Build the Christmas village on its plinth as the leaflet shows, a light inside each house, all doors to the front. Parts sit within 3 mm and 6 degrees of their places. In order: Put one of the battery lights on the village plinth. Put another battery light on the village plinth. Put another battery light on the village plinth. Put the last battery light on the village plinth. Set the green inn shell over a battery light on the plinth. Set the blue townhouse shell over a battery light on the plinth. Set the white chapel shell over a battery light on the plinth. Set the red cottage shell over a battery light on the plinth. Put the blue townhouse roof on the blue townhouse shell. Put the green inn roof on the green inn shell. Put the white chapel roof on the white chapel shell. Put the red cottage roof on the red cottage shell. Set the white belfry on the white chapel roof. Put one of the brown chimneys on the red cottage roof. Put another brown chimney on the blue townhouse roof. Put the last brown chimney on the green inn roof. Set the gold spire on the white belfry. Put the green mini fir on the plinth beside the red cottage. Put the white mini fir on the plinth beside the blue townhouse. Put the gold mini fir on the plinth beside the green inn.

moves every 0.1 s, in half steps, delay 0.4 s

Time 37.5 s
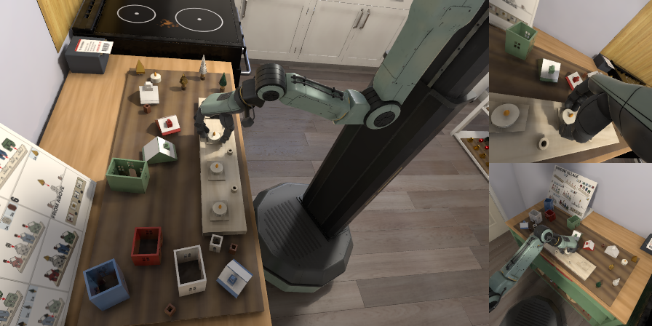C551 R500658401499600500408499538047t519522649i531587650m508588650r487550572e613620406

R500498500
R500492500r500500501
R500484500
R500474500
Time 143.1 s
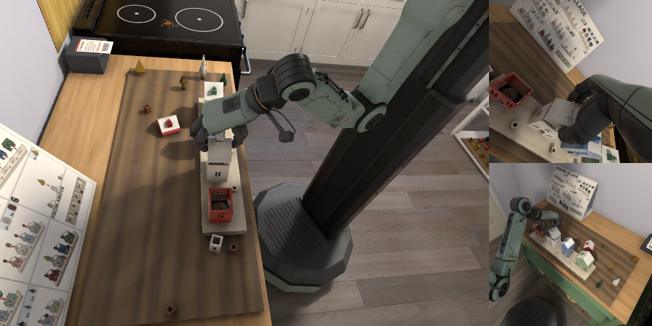C551 R504635370497597522401499489053t519518649i531590650m508590650r487552567e601620401

hold
hold
R500498500
hold
R500500500500502500500
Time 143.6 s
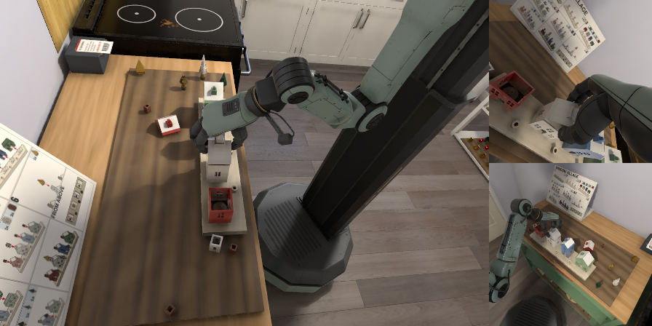C551 R504635370497597522401499489053t519518649i531590650m508590650r487552567e601620401

hold
R500502500
R500502502
R500502502
R500502500
Rt502511499
R500502500
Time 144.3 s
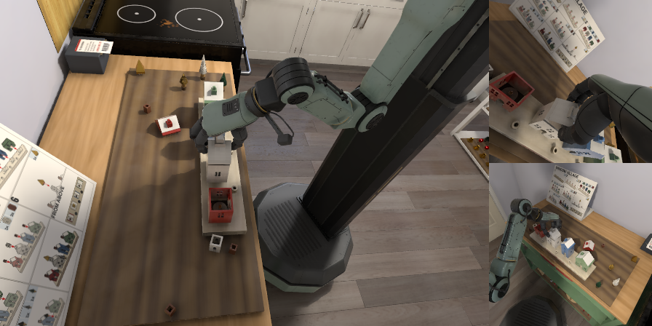C551 R504636370497597522400499490053t519518649i531590650m508590650r487552567e601620401

R500504500
R500504500
R500502500
R500502500
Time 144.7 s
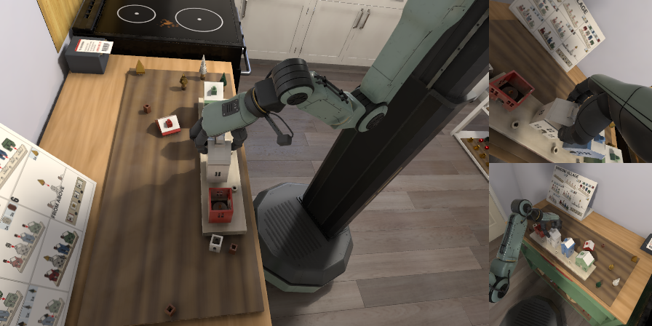C551 R504636370497597522400499490053t519517649i531590650m508590650r487552567e602620401

R500504502
R500506502
R500506500
hold
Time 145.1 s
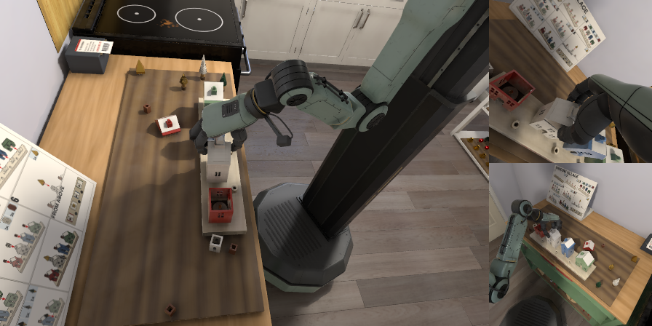C551 R504637370497597522400499490053t520517649i531590650m508590650r487552567e602620402

R502502500
hold
Rt500512499i499496500
hold
